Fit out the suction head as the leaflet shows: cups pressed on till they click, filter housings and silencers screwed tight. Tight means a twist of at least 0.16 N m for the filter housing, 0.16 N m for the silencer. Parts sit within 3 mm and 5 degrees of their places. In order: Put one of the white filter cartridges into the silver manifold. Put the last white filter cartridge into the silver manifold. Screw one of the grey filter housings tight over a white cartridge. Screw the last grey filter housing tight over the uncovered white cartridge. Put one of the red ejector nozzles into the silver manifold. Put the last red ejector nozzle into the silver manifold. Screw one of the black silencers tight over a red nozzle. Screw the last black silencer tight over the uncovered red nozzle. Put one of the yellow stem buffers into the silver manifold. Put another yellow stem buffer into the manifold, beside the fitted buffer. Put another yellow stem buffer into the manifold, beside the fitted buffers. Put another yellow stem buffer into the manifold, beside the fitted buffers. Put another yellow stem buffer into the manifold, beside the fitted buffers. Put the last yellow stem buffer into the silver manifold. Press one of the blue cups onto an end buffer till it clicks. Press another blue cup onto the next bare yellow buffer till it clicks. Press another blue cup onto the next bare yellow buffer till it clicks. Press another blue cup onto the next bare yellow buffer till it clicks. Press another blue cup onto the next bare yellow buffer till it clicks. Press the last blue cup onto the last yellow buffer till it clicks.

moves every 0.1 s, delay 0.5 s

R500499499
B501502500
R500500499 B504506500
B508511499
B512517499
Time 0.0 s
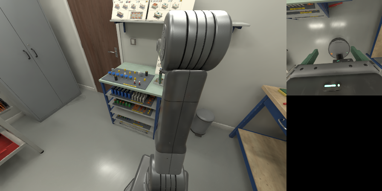C539 R541593395500600500593500464110e521512307

B516523499
B520528499
B524533498
B527538498
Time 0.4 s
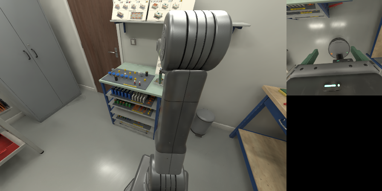C539 R541592395500600500593500464110e521512308

B530542498
B533545498
B535549498
B537552498
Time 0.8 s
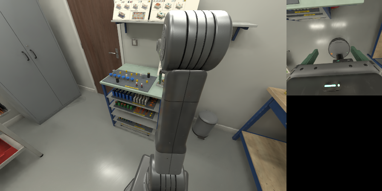C539 R541593395500600500593500464110e522512306

B539555497
B540556497
B541558498
B542558498
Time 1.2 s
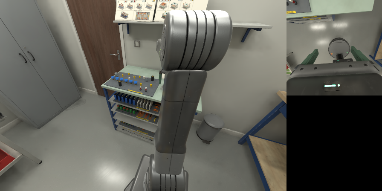C539 R541593395500600500593500464110e523512305

B542559497
B541558497
B541557497
B540556497
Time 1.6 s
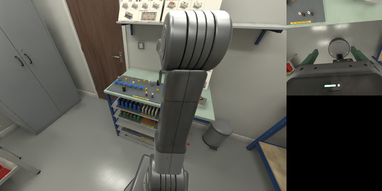C539 R541593395500600500593500464110e521512307

B538554498
B536551498
B534548498
B532545498
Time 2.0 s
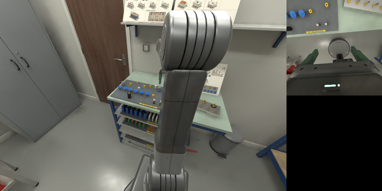C539 R541593395500600500593500464110e524512304

B529541498
B526536498
B522531498
B519526499
